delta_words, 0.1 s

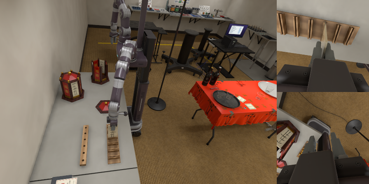R -207 770 1833, 0 100 0, 57 0 82, 40. L -67 960 721, -1 100 -1, -18 1 98, 11. Base. Camera 1105, 8 63 77, 99 -13 0

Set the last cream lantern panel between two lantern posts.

L down 1 tipaway 0 close 11 B500500500
